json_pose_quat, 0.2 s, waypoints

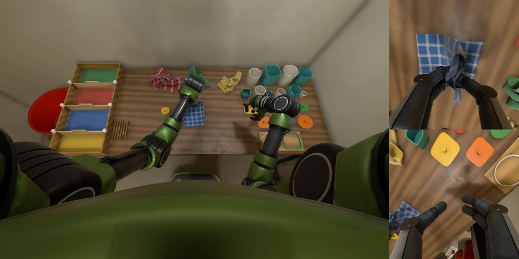R 458 -289 183, 14 0 -99, -71 -70 -10, 26, tips 0 -22 146, 12 21 147, -12 21 147. L 575 5 86, -14 0 -99, 99 5 -14, 0, tips 0 8 146, 12 -5 147, -12 -5 148. Base. Head 0 69. Camera 89 -1 905, 36 0 -93, 0 -100 0
{"right": {"position": [0.458, -0.289, 0.183], "rotation": [0.027, -0.919, 0.387, -0.067], "gripper": 0.026, "thumb": [0.000, -0.022, 0.146], "index": [0.012, 0.021, 0.147], "middle": [-0.012, 0.021, 0.147]}, "left": {"position": [0.575, 0.005, 0.086], "rotation": [0.051, -0.689, -0.721, 0.046], "gripper": 0.000, "thumb": [0.000, 0.008, 0.146], "index": [0.012, -0.005, 0.147], "middle": [-0.012, -0.005, 0.148]}, "base": [0.000, 0.000, 0.000], "head": [0.000, 1.200]}

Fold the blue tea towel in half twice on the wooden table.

{"left": {"position": [0.576, 0.005, 0.083], "thumb": [0.000, -0.001, 0.143], "index": [0.012, 0.000, 0.145], "middle": [-0.012, 0.003, 0.144]}, "head": [0.000, 1.199]}
